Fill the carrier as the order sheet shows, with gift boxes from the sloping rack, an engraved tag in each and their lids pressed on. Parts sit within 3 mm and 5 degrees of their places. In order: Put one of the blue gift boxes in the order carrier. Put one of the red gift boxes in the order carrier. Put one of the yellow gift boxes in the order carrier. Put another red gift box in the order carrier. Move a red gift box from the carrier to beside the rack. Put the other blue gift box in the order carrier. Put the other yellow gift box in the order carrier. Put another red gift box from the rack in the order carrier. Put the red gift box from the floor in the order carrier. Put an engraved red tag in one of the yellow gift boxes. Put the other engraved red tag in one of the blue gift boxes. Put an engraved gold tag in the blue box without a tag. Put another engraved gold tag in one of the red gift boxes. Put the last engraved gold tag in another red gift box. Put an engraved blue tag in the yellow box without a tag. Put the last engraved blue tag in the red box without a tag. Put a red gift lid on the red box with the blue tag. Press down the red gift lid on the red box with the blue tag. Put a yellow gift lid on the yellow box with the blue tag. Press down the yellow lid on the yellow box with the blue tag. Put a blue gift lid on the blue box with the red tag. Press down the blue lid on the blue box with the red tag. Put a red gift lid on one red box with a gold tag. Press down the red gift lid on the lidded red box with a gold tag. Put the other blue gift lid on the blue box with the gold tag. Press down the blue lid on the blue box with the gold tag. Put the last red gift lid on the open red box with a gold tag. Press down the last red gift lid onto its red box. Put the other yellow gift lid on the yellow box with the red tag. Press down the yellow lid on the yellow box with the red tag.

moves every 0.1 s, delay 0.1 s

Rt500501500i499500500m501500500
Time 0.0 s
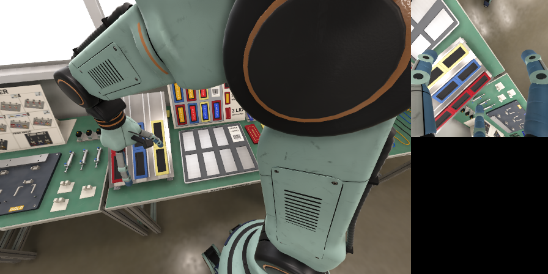C551 R445606317500600500417500445142t500418647i571541647m429541647e517511280 E466551

R498502500500501500500t500503501i496498502m504498502
R496504501501502500500t500507502i491495503m509495503
R492508503503505501500t500502501i498498501m502498501
R487512504504508502500t500510502i487492503m513492503
R484515505505510502500t500501499i501500498m499500498
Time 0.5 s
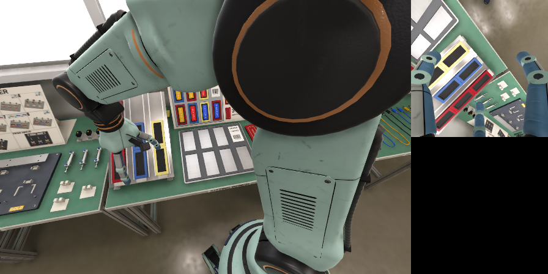C551 R443608318499600502415501448135t500423648i565537649m435537649e515512281 E466551

R481518506506512503500t500501498i501501497m499501497
R480519506506513503500t500503499i503502498m497502498
R480518505506512503500t500508501i490495502m510495502
R481517505506511503500t500504499i497498499m503498499
R482516504506511502500t500503499i493496499m507496499
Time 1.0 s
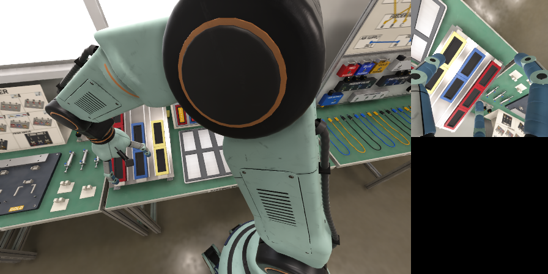C551 R433617321497599513405501468125t500430648i562535648m438535648e506516283 E466551

R485513503505509502500i497498498m503498498
R490508503503506502500i498499499m502499499
R496504502t500502499i499500499m501500499
Rt500504500
Rt500505501i493496501m507496501
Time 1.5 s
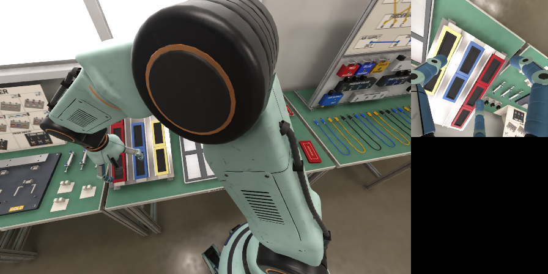C551 R426623323496598520402500482112t500434646i555532647m445532647e500519284 E466551

Rt500501500i499499500m501499500
Ri501500500m499500500
R500503501501500500500t500500499
R499506502502500500500t500501500i501500500m499500500
R499512505503500501500t500503500i496498500m504498500
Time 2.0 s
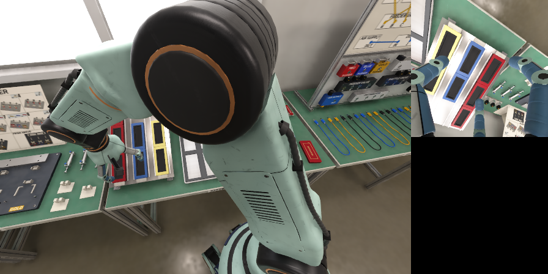C551 R426624324496598521402500482108t500437646i554531647m446531647e500519284 E466551

R499520510504500501500i499500500m501500500
R499526513505500501500t500504500i497499500m503499500
R499528514506500501500t500508500i492495500m508496500
R499529513507500501500t500502500i496497500m504498500
R498528513507500502500t500509500i487493499m513492499
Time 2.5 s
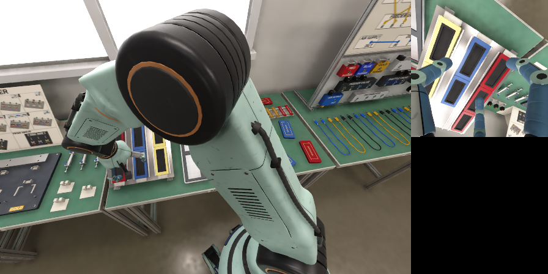C551 R426636330495595529402500482095t500444646i548528647m452528647e495523287 E466551

R498526513506500502500t500499500i499500500m500499500
R499525513506500501500t500499500i503502500m497502500
R500521510505500501500t500497500
R499514506503500501500
R499507503i502501500m498501500
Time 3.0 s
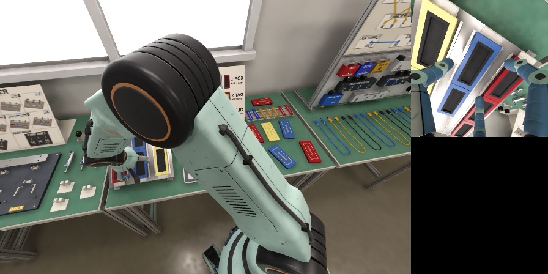C551 R425649336493592539402500482094t500444647i547527647m453528647e487529290 E466551

R500503501501500500500
hold
hold
R500500500
R500503502
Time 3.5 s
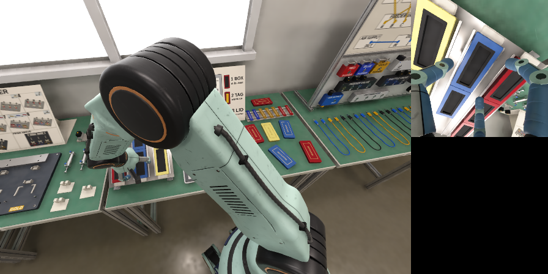C551 R425650337493591540402500482095t500444647i548528647m452528647e486531291 E466551

R499506504
R499510506
R499512507
R499511506
R500508504
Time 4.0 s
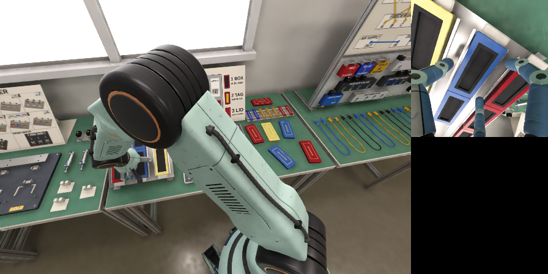C551 R424655340493591540402500482095t500444647i548528647m452528647e484533293 E466551

hold
hold
R500500500
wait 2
R500501500
R499502500t500505500i496497500m504497500
hold
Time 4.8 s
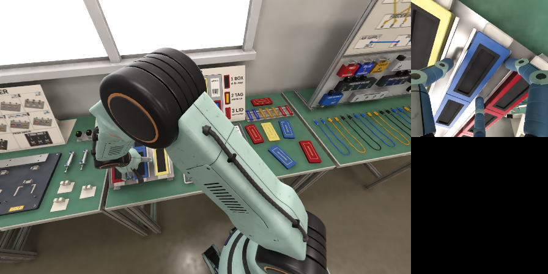C551 R424657340493591540402500482095t500444647i548528647m452528647e483535294 E466551

Rt500505500
Rt500504500i496498500m504498500
Rt500504500i496498500m504498500
Rt500504500i496497500m501500500
Rt500505500i496497500m499500500
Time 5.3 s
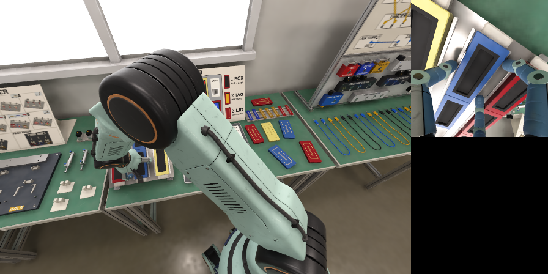C551 R424657340493591540402500482083t500451647i543526647m457526647e483535294 E466551

Rt500505500i496497500
Rt500501500i500499500m500499500
Rt500503499i496496499m506496499
Rt500508498i490492498m512492498
Rt500514497i483488496m518489496
Rt500514498m515489498
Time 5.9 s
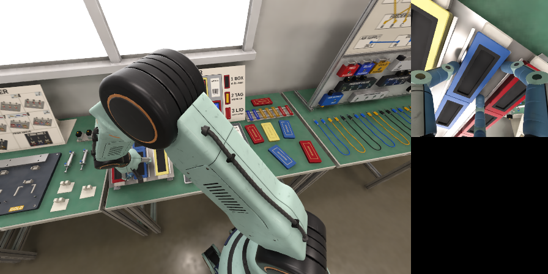C551 R424657340493591540402500482076t500455646i539525646m460525646e483535294 E466551

Rt500517497i486489497m513490497
Rt500519497i492490498m508490498
R500500500i495490498m505490498
Rt500517497i498489499m503490499
hold
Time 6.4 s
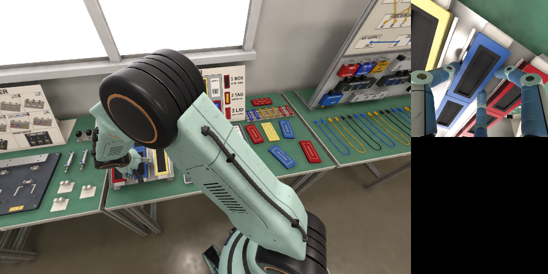C551 R424657340493591540402500482058t500457647i526521645m473521645e482535294 E466551

Ri498488498m502488498
Ri493491497m507491497
R500498500
R500496499
R500495498
R500496498
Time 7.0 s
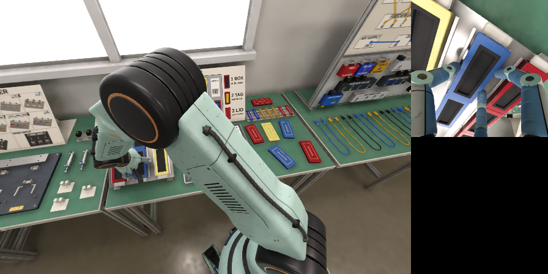C551 R424656340493591540402500482058t500457647i526521645m473521645e483534294 E466551

R500498499
hold
R500499500
hold
hold
hold
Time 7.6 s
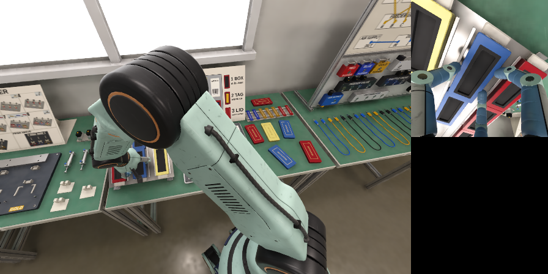C551 R424655340493591540402500482058t500457647i526521645m473522645e483534293 E466551

R501496498
R501491495
R502484492
R504480491
R509479494498501500500
R516482499497500499500
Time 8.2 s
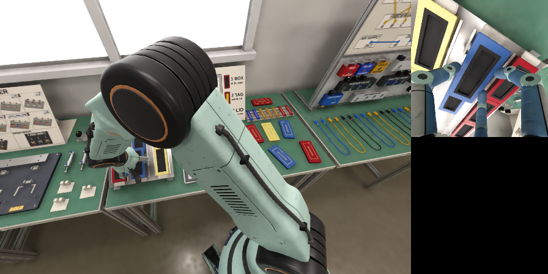C551 R425649337492591540402500482058t500457647i526522645m473522645e487529290 E466551

R526489506495500499500
R533496511493500499500
R537497514492500498500
R538497516493500498500
R539498515493500498500
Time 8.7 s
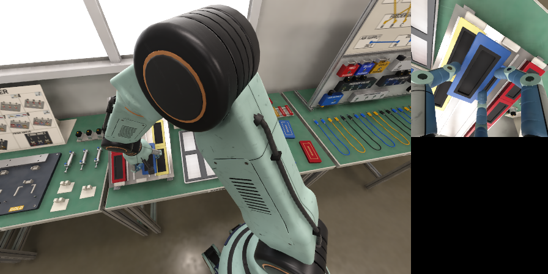C551 R440643340494595530402500482058t500457647i526522645m473522645e498523292 E466551

R538499514492500498500
R537500516492500498500
R537501518492500498500
R534503521492500498500
R529506525493500498500
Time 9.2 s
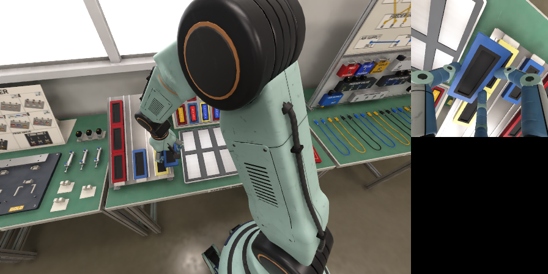C551 R461643348497599516402500482057t500457647i526521645m474522645e508520296 E466551

R522509528494500498500
R516511529496500499500
R511513531497500499500
R507514533497500499500
R505515534497500499500
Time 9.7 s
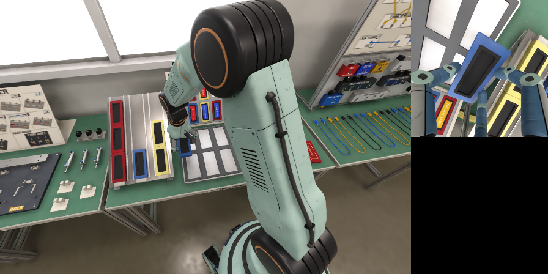C551 R472648363499600506402500482057t500457647i525521645m474522645e509526308 E466551

R503516532497500499500
R503516528498500499500
R502516522499500500500
R501517518
R499518514500500500500
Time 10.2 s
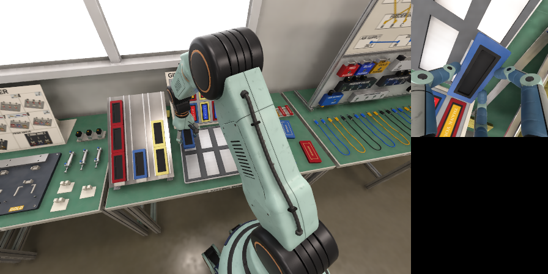C551 R474657379500600500402500482057t500457647i525521645m474522645e506538321 E466551

R498515509
R499511505
R500506502
R500502501
hold
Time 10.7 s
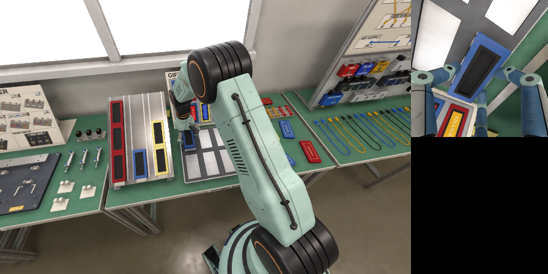C551 R474664384500600500402500482057t500457647i525521645m474522645e505544326 E466551

hold
R500503500
R500507501i495490498m505490498
R500509502
R500508502
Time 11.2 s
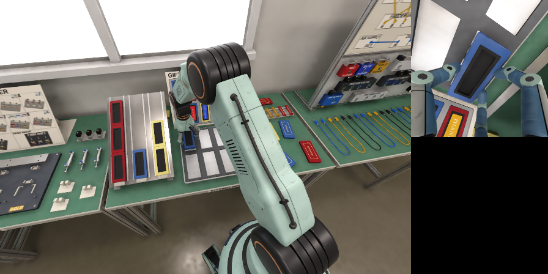C551 R474666384500600500402500482057t500457647i525521645m474521645e504545327 E466551

R501507501
R501505499
R500503499
hold
hold
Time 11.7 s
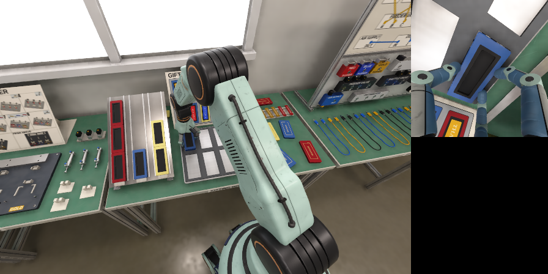C551 R474669384500600500402500482057t500457647i525521645m474521645e504547328 E466551

hold
Rt500508499i498495499m502495499
Rt500501500i499500500m501500500
Rt500498500i502501500m498501500
Rt500496500i504502500m496502500
Rt500490500i515506501m486505501
Rt500482499i522508501m478508501
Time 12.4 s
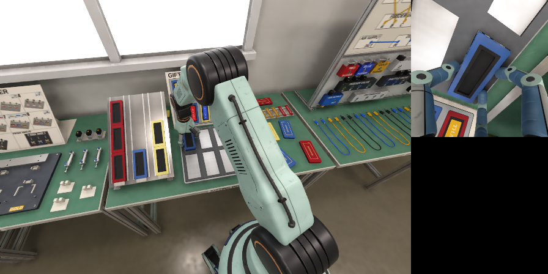C551 R474669384500600500402500482062t500454647i527523645m472523645e504547328 E466551

Rt500490499i518505501m482505501
Rt500498499
Rt500503500i504500500
hold
hold
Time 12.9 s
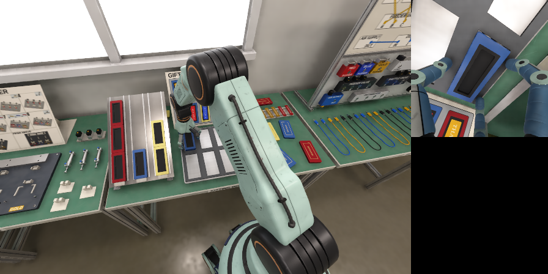C551 R474669384500600500402500482097t500443646i548529646m451529646e504547328 E466551

hold
R500496500
R500490500
R500483499
R499477498
R498476494
R498477488501500500500
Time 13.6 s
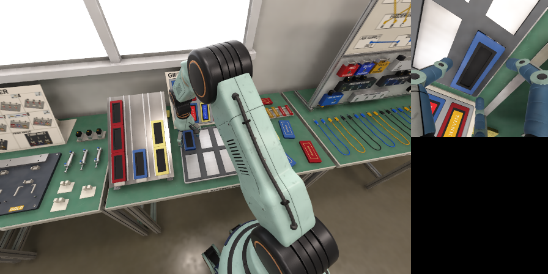C551 R474662384500600500402500482097t500443646i548529646m451529646e505543325 E466551

R498480476504500501500
R497482465505500501500i500499500m500499500
R497482457505500501500
R497482454506500501500
R492483455506500501500
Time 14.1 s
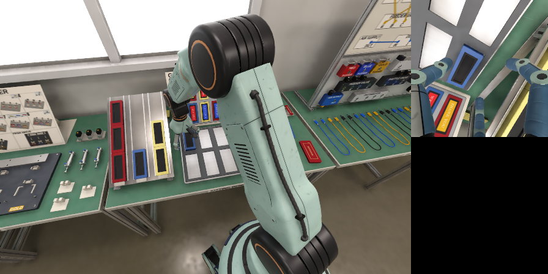C551 R472651369498600507402500482097t500443646i549528646m451528646e508529312 E466551

R486484456506500501500t500501500
R477487462506500501500
R469490467506500501500
R462495476505500501500
R457498483504500501500
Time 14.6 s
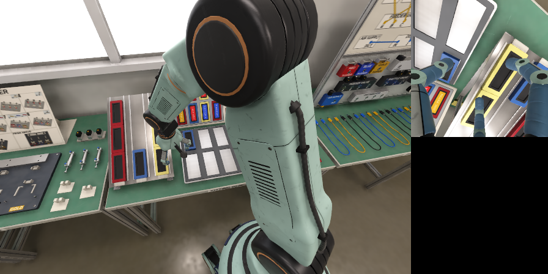C551 R462643348496598520402500482097t500444646i549528646m451528646e509519295 E466551

R454500486504500501500
R454500487504500501500
R455501486504500501500
R454502485505500502500
R454501486505500502500
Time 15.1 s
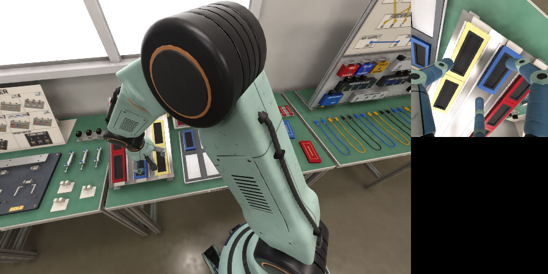C551 R438643339496596528402501482097t500444646i549528646m451528646e497523292 E466551

R454500486505500501500
R455500486504499501500
R455501487504499502500
R462505491504500502500
R470510496504500501500
